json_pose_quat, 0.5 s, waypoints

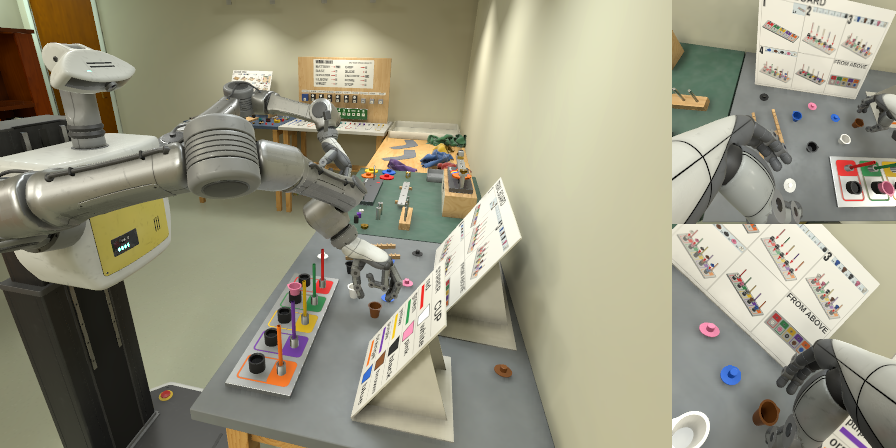R 663 108 64, 8 -8 -99, 100 5 8, 48, tips 13 18 134, 26 83 135, 7 83 135, -11 44 71. L 469 400 221, -25 -65 -72, -84 -23 50, 47, tips 13 -19 134, 26 -82 136, 7 -82 136, -11 -43 71. Base. Camera 748 -661 579, -21 89 -40, 97 24 1
{"right": {"position": [0.663, 0.108, 0.064], "rotation": [0.058, 0.691, 0.721, -0.001], "gripper": 0.048, "thumb": [0.013, 0.018, 0.134], "index": [0.026, 0.083, 0.135], "middle": [0.007, 0.083, 0.135], "ring": [-0.011, 0.044, 0.071]}, "left": {"position": [0.469, 0.400, 0.221], "rotation": [0.369, 0.779, -0.501, 0.074], "gripper": 0.047, "thumb": [0.013, -0.019, 0.134], "index": [0.026, -0.082, 0.136], "middle": [0.007, -0.082, 0.136], "ring": [-0.011, -0.043, 0.071]}, "base": [0.000, 0.000, 0.000]}

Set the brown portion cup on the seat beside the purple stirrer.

{"right": {"position": [0.663, 0.108, 0.060], "rotation": [0.056, 0.687, 0.725, 0.003], "gripper": 0.049, "thumb": [0.014, 0.018, 0.134], "middle": [0.007, 0.084, 0.135]}, "left": {"position": [0.468, 0.401, 0.220], "rotation": [0.368, 0.781, -0.498, 0.076]}}
